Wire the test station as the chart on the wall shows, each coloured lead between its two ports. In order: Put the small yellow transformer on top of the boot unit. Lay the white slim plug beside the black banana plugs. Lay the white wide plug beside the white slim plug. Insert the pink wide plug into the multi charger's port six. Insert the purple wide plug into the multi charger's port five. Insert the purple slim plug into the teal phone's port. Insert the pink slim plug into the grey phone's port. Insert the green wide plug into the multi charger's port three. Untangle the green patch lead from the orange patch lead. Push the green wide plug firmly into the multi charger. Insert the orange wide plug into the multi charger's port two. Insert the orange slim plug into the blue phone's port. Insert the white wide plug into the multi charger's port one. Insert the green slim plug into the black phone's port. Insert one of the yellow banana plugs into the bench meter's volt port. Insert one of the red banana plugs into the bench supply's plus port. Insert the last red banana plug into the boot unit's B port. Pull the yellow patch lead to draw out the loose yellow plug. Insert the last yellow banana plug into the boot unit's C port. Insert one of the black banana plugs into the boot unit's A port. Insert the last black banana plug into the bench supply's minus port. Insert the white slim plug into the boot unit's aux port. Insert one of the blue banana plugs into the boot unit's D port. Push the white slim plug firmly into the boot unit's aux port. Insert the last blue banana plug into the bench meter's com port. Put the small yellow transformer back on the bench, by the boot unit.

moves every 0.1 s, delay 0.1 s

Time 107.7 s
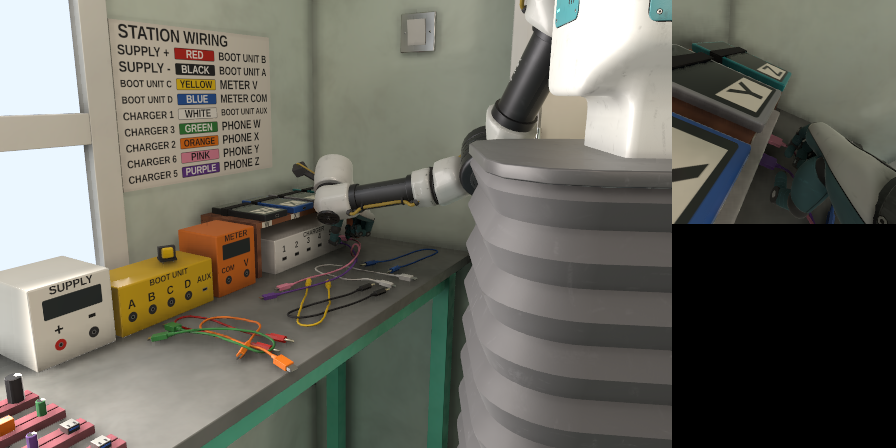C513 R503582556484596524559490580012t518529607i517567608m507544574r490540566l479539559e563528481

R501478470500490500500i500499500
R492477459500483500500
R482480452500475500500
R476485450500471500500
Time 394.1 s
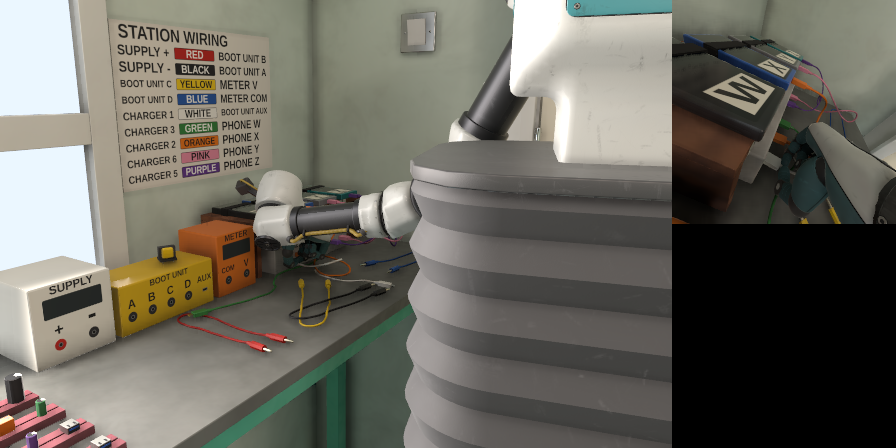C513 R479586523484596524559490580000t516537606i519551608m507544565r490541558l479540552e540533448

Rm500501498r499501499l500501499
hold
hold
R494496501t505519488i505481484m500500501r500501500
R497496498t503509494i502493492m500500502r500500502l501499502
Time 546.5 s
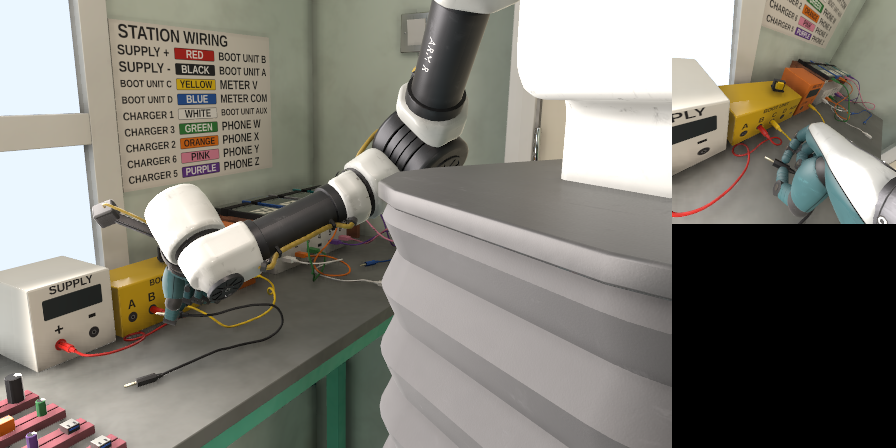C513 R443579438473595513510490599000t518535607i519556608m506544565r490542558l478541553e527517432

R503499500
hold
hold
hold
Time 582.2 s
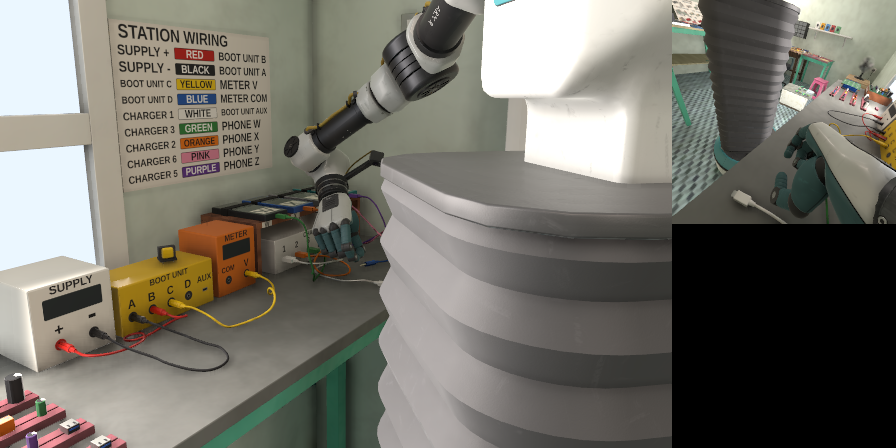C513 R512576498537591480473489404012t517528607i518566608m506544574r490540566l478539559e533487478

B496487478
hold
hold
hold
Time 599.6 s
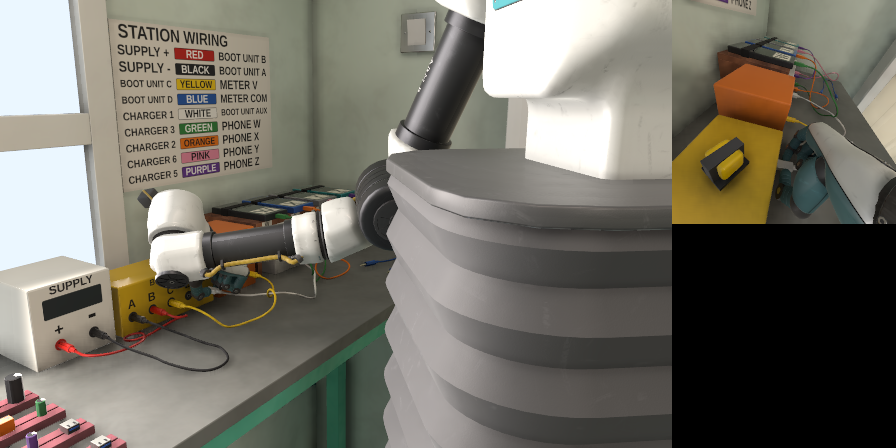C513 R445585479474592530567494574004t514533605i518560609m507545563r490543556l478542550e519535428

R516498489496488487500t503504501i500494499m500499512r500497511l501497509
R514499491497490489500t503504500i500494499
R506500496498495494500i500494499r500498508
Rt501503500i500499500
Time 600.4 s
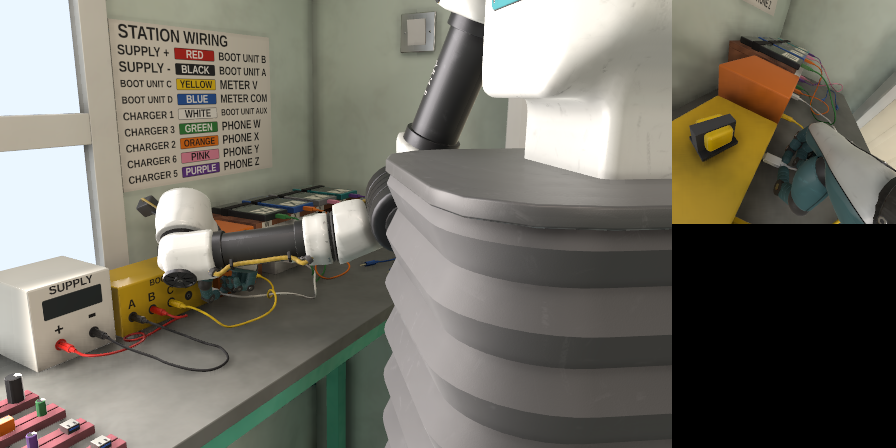C513 R450586476484596523556489582000t517537606i519556608m507544574r490540566l479539559e522536428

R499498499t500504500
R497498501500502501500t501506496i501492496m500500498r500500499l500500499
R494498503500503501500t502515490i503484490m500500497r500500497l500500497
R492497504500503500500t504521484i505479484m500500497
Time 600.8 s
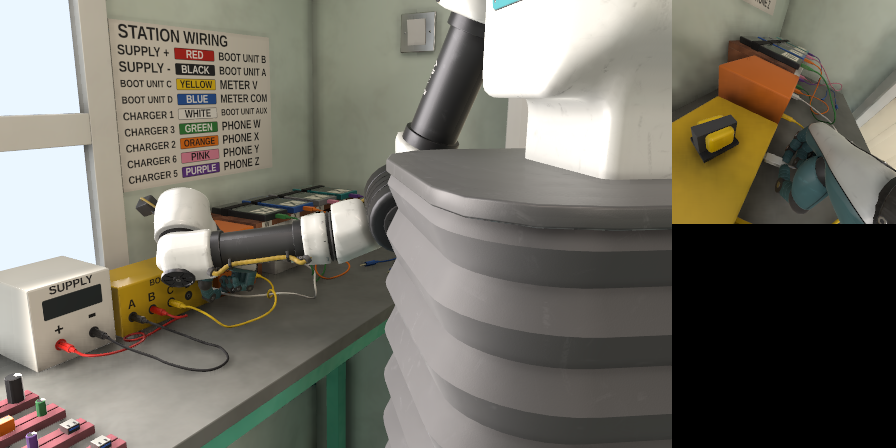C513 R450586476484596524557490581000t516540606i519556608m507544573r490540565l479539559e522536428

R489495504501503500500t505520486i505480485m500500497r500500497l501501497
Rt505519487m500500497r500500497l501501498
R492496502m500500497r500500497l501501498
Rm500500497r500500497l500500498
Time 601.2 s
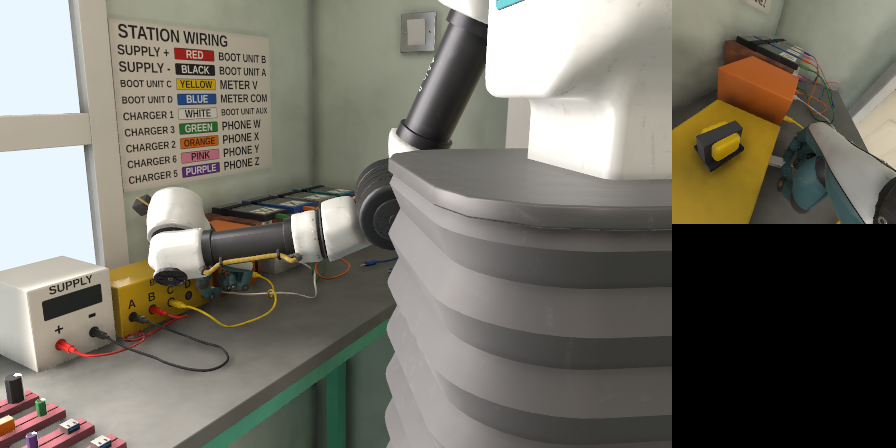C513 R449586477485596525560489579000t515542604i519555607m507544570r490540561l479540555e518535428

Rm500500497r500500497l500500498
hold
R495496501t505516489i504482488
R498496498t504506496i502491494m500500502r500500502l500500502
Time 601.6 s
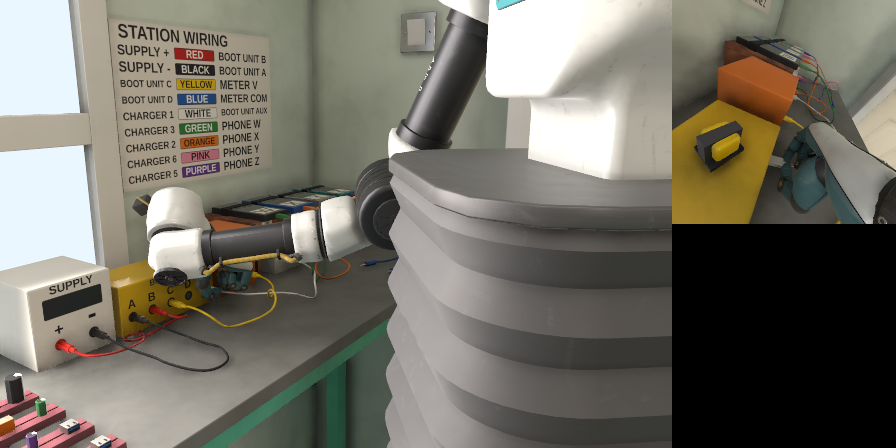C513 R449586477485596525560489579000t515542604i519555607m507544566r490540558l479540553e518535428

R500497497t503494502i500503500m500498504r500501505l500499503
R500497497t502489502i499508501m500498505r500500505
R501494498t502489502i499509500m500498504l501498503
R502488497t502490502m499501504r500500502l501499503
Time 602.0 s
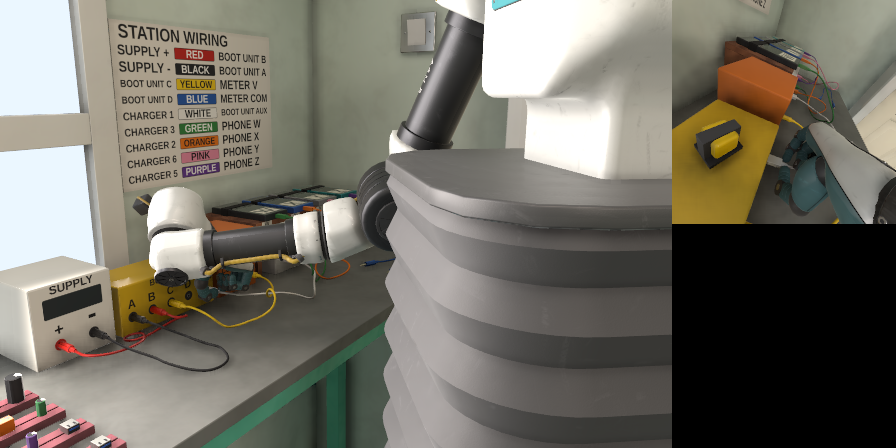C513 R449585476484596525560489579002t516535606i518560608m507542571r491540563l479539556e519535428

R506484495500497500500t501493501i499504500r500500502l500500502
R511482492500491500500t500498500i500501500l500500501
R517480489500483500500t500501499r499500502l500500501
R521477487500476500500
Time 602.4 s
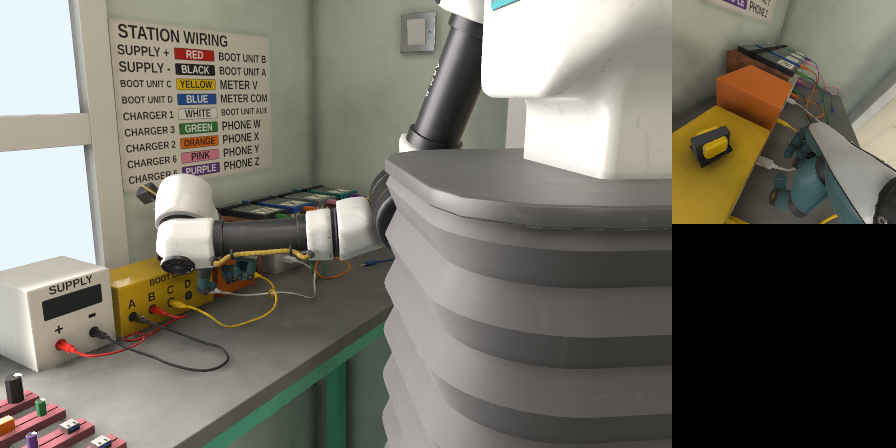C513 R451580474483596523554489584012t518527607i518566608m506543574r491540565l479538558e524536429

R522476487500471500500l500501501
R521476488500468500500
R519479489500468500500
R517482490500468500500
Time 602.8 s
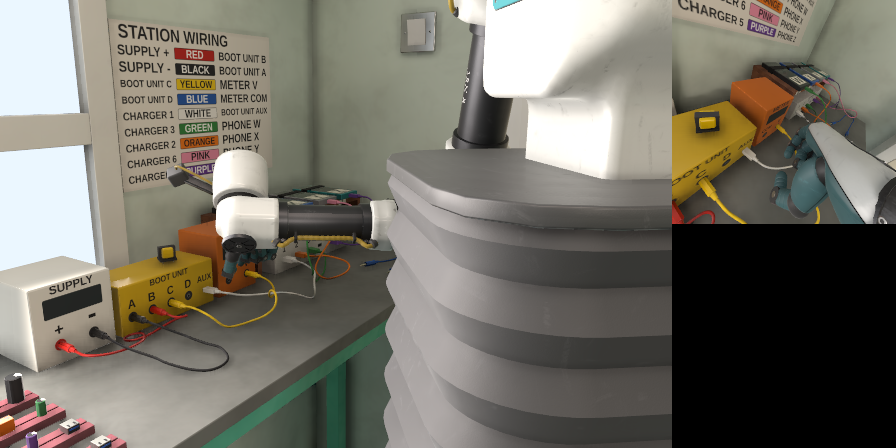C513 R459571470475596515518489598011t518529606i518565608m506543574r490540566l479539559e544537435

R515485491500469500500
R513487492500472500500
R510490493499478500500
R507493494499485500500
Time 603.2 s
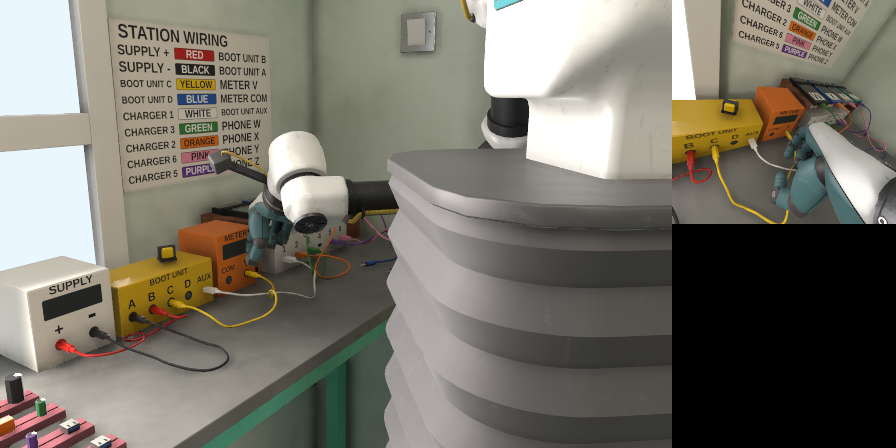C513 R465566466471596504479489597011t518529606i518565608m506543574r490540567l479539559e563528449

R503495495500491500500
R501497497500496500500
hold
hold
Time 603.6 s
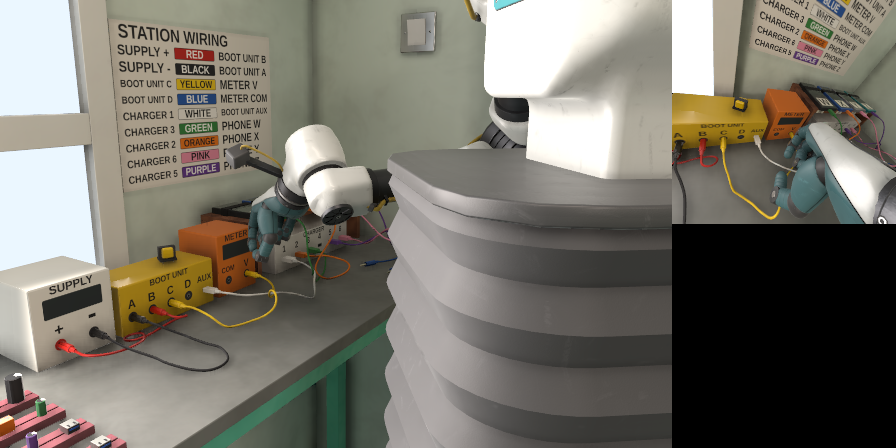C513 R467564465471596500468490594011t518529606i518565608m506543574r490540567l479539559e568521457

hold
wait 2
R498499499
hold
hold
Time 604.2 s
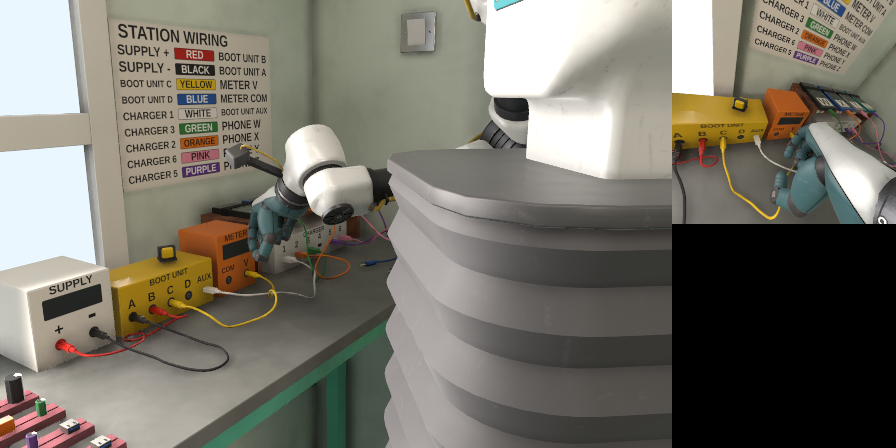C513 R467564465471596500468490594011t518529606i518565608m506543574r490540567l479539559e568520458

hold
B500500499
B498499492
B493498479
R500499499 B488497463
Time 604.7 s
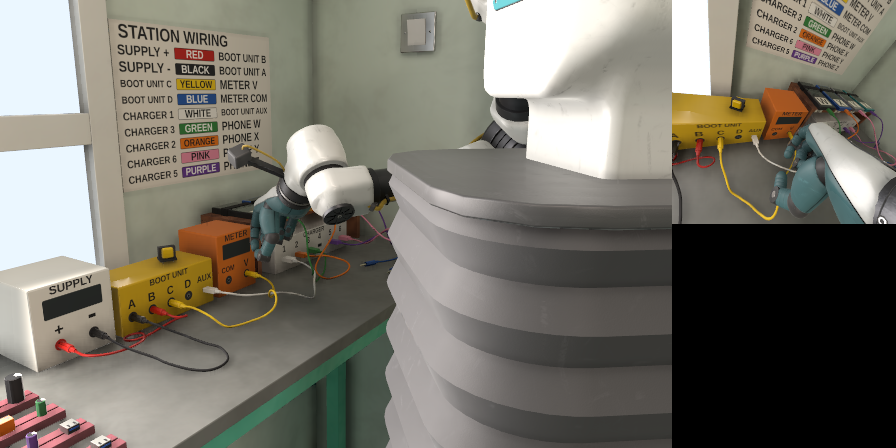C513 R468565467471596501469490595011t518529606i518565608m506543574r490540567l479539559e569521458

B484496449
B481494438
B479494432
B478494427
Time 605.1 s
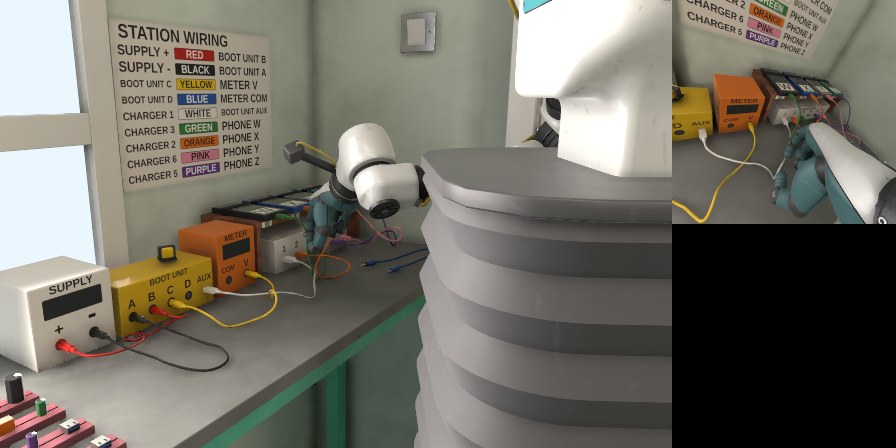C513 R493565481472596505485490598011t518529606i518565608m506543574r490540567l479539559e588521456

B478494427
B479494430
B481495437
B484496447
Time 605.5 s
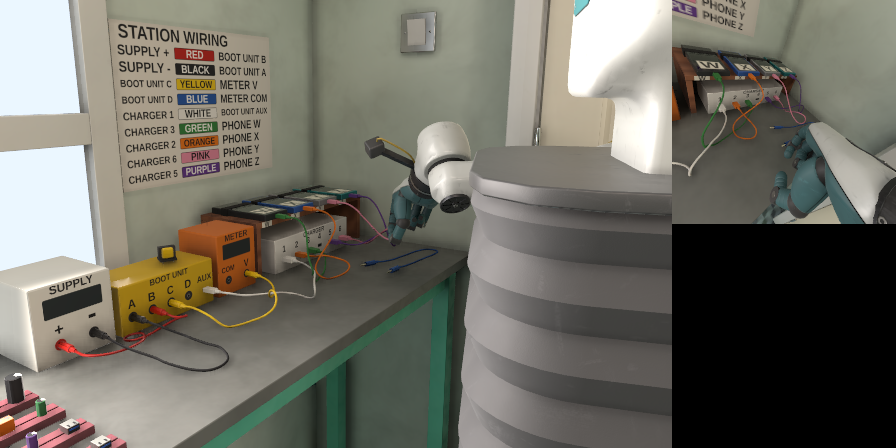C513 R528565494473596511505490599011t518529606i518565608m506543574r490540567l479539559e616521450

B488497460
B492497475
B496499489
hold
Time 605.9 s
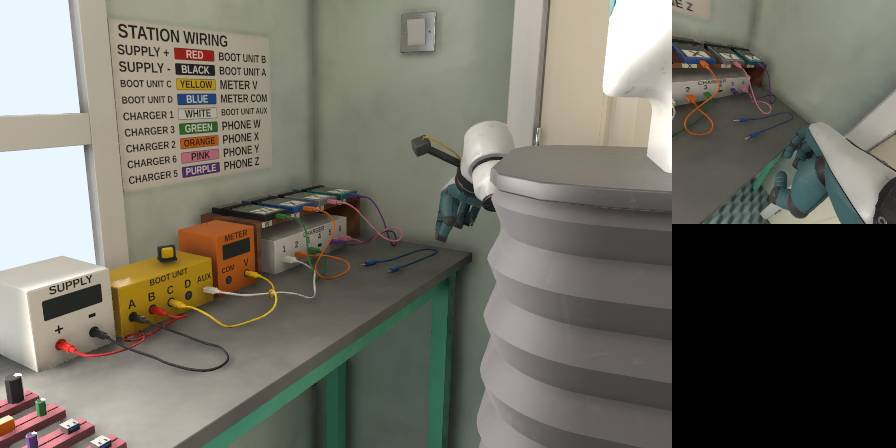C513 R547564497474596514516490598011t518529606i518565608m506543574r490540567l479539559e631521443

hold
hold
hold
R499499500t499499500i499501500
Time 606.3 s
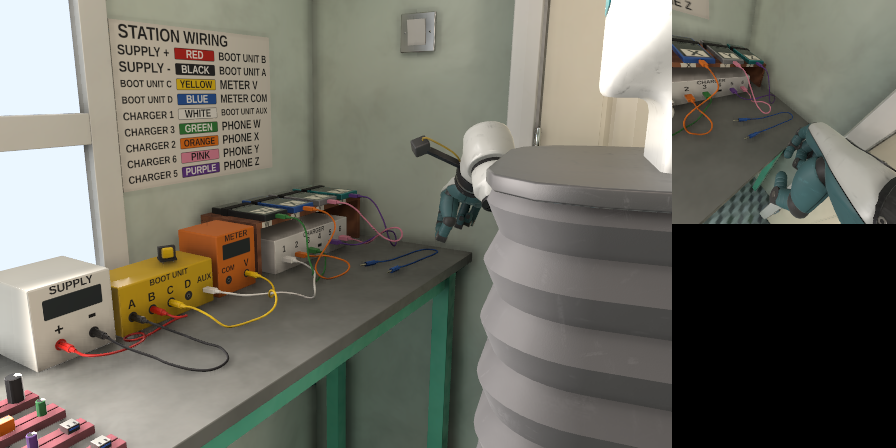C513 R546565497475596514516490598011t518529606i518565608m506543574r490540567l479539559e632521442

R497501504500496500500
R494504510500491499500
R490510521500484497500
R485514530500477497500
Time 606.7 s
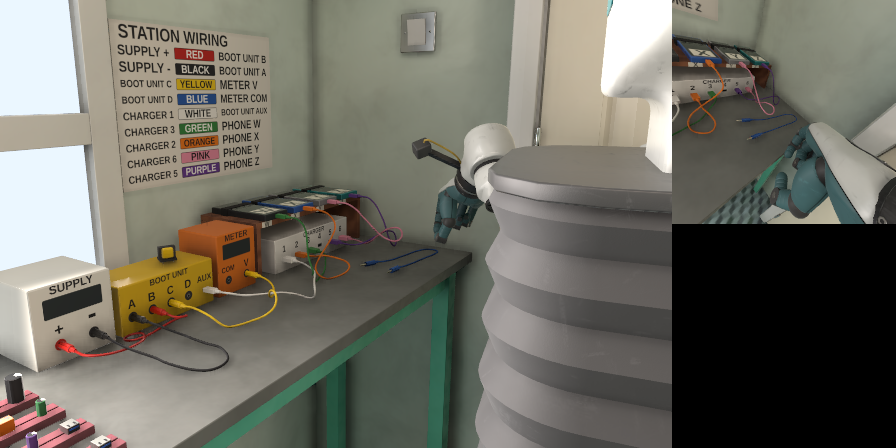C513 R545566499474596512508490599012t517528606i517566608m506543574r490540567l479539559e633519445

R483517535500473497500
R483518536500471497500
R484518533501472497500
R486517531502474497500
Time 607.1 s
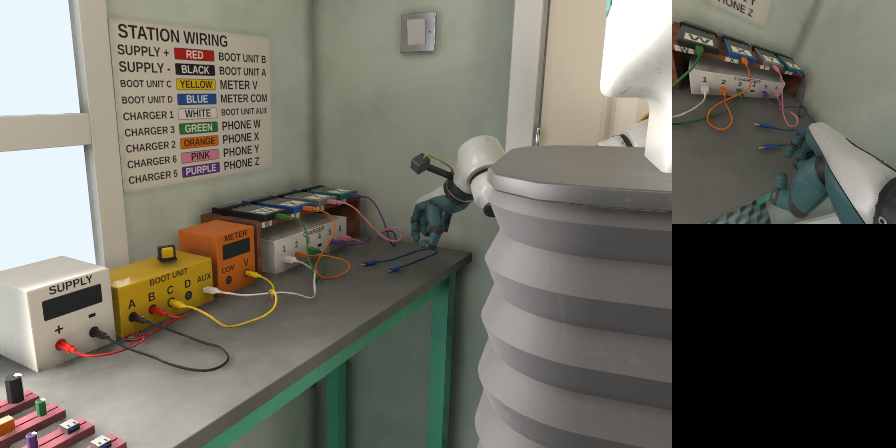C513 R539573512476597503472491596012t517528606i517566608m506543574r490540567l479539559e631511457

R487515526502477498500
R489513522502481499500
R491510517501485499500
R493508513501488499500
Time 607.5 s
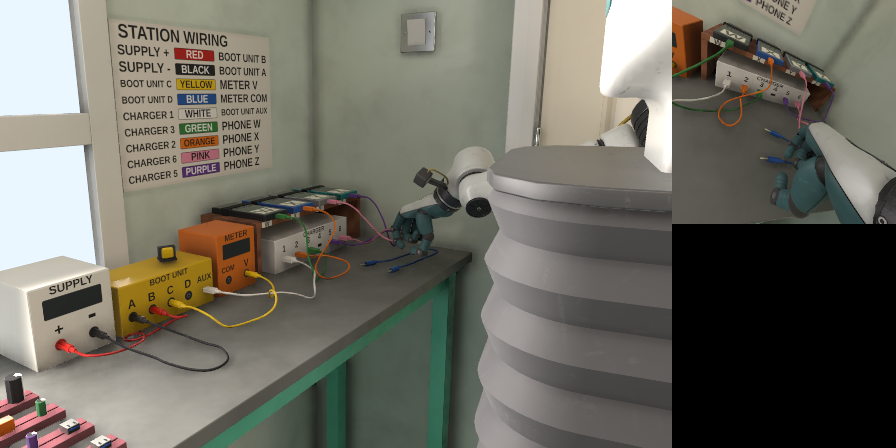C513 R534580522479598498446490583012t517528606i517566608m506543574r490540567l479539559e625513461

R495505508501492499500
R496503504501495500500
R498501502
hold
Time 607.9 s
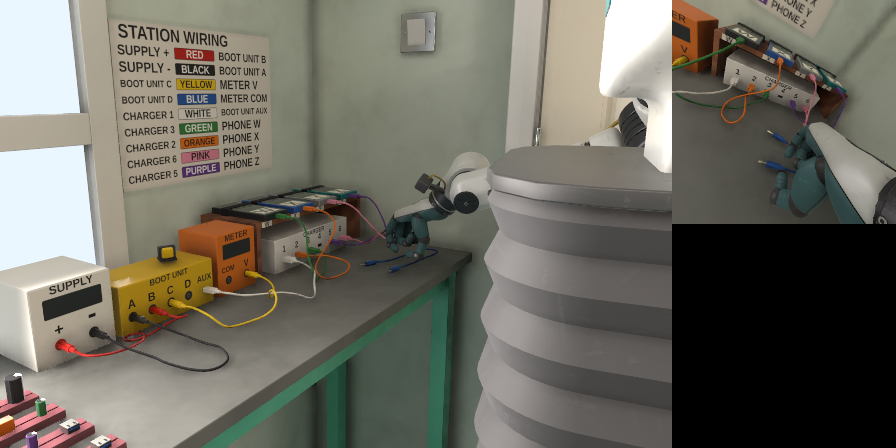C513 R532582525480598497437489577012t517528606i517566608m506543574r490540567l479539559e620514462

hold
hold
R499498498
R498500499
R494509502500498499500
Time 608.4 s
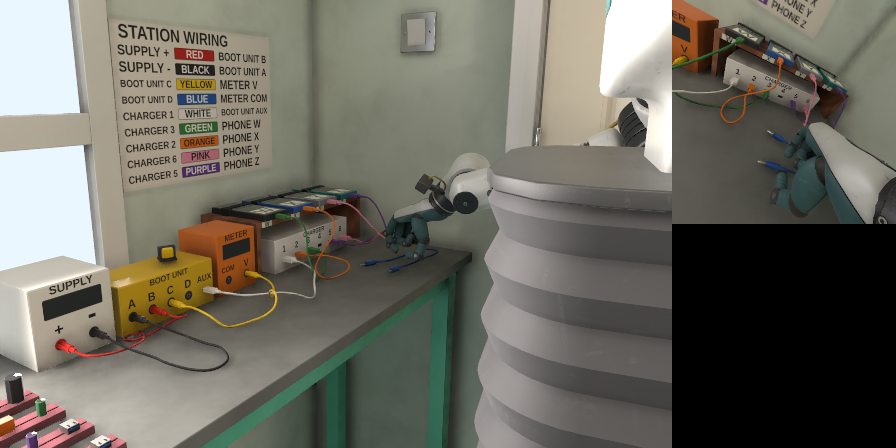C513 R532582526480598497437489577012t517528606i517566608m506543574r490540567l479539559e620515462

R491519505500497499500
R492521504
R496517502500499500500
R498510500
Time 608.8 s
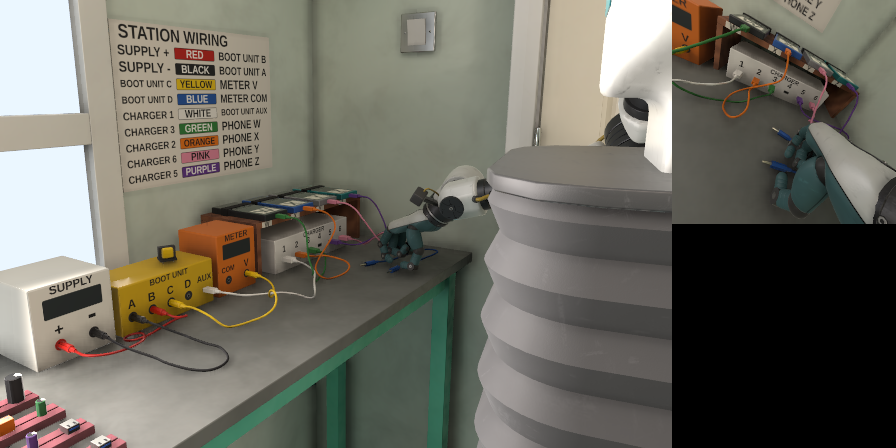C513 R530589527480598496435490575012t517528606i517566608m506543574r490540567l479539559e613520459

R499506499
hold
R500502498t500499501
Rt501499502
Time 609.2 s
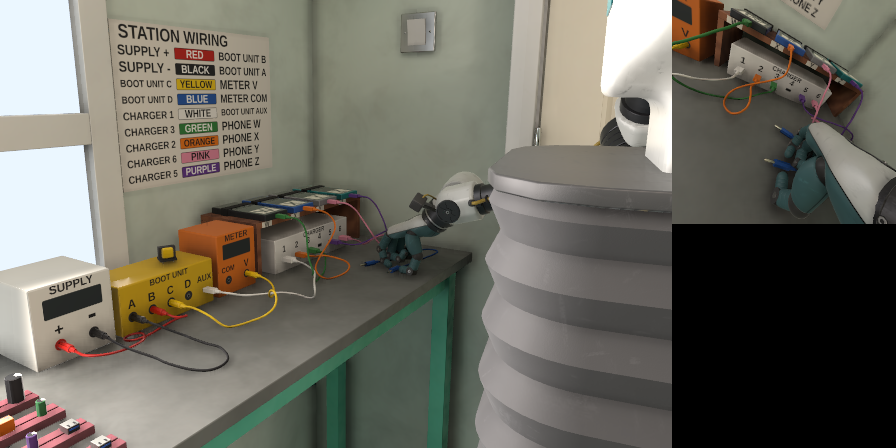C513 R530591527480598496435490575012t517529605i517566608m506543574r490540567l479539559e611522458

Rt501503502i501495500
hold
Rt501504501i501495500
Ri500495500
Rt500502501i500495500
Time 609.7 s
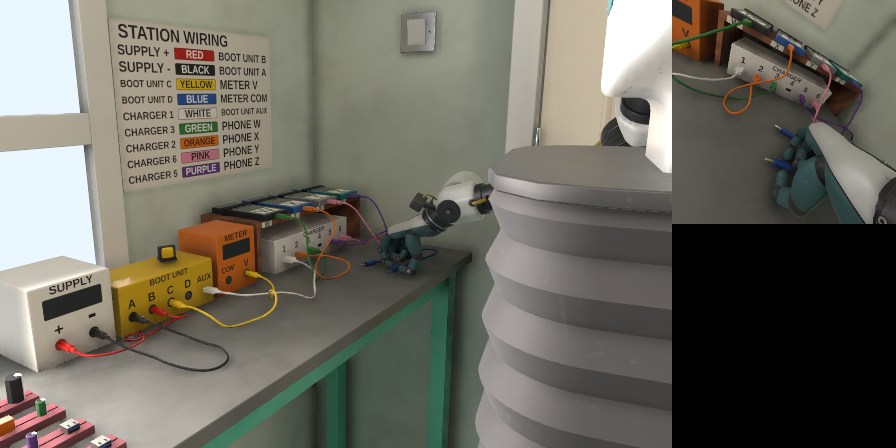C513 R530591527480598496435490575007t517531606i518562608m506543574r490540567l479539559e611522458

Rt500502501i500495500
Rt500502501i501495500
Rt500503501i501495500
Rt500501500i500497498r500500499
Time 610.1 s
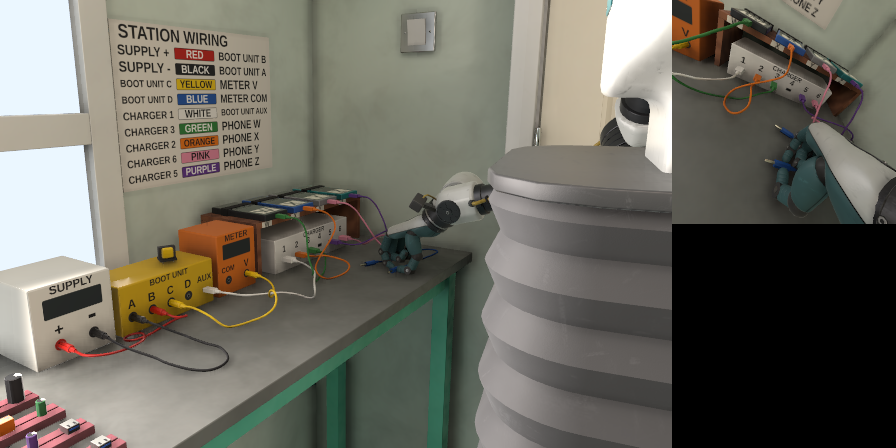C513 R530591527480598496435490575001t518534605i518557608m506543574r490540567l479539559e611522458

Rt500504499i501494497m500500498r500500497l500500498
R500502499t501508497i502491495m500500497l501500497
Rm500500497r500500497
R500501499m500500497r500500497l501501497
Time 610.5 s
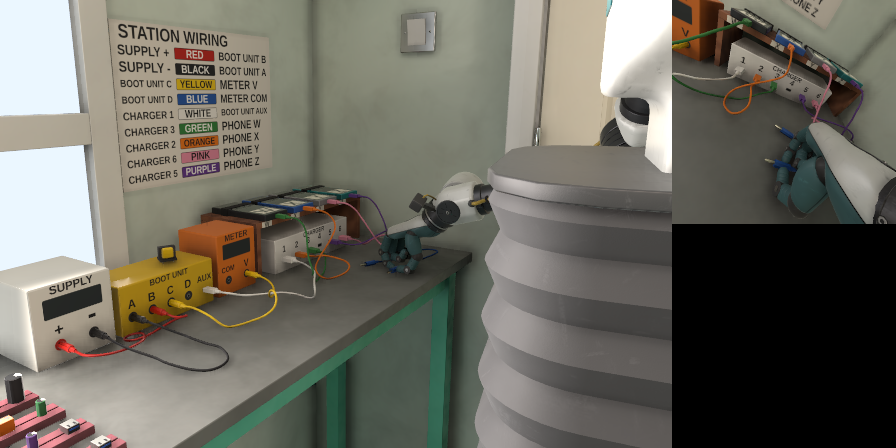C513 R530591527480598496435490575000t518535605i519555608m506543572r490540564l479539558e611522458

R500498499m500500497r500500497
R500495499m500500497r500500497l500500498
R499490499m501500497r500501497l500500498
R499487499t500506498i500494497m501500497l500500498
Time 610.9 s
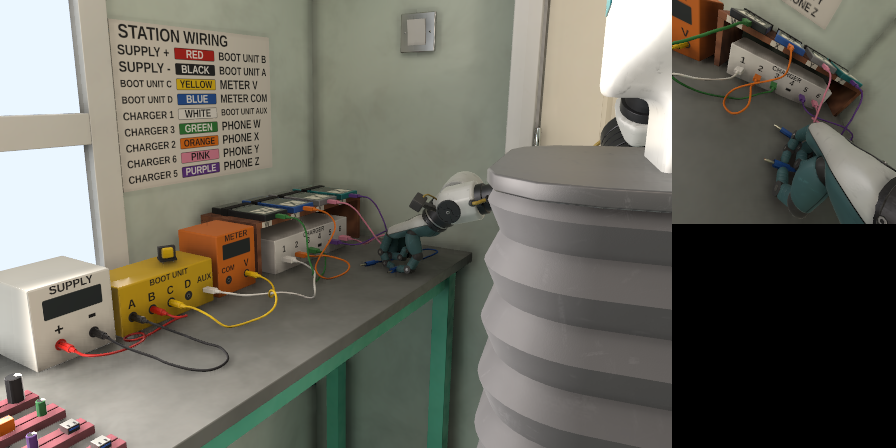C513 R530591527480598496435490575000t518535606i520555608m506543568r490540561l479540555e611521458

R500488499t500504499i499496498m500500497r500501497l500501498
R501492499m500501498r500501498
Rt500504498r500501499
Rr500501500
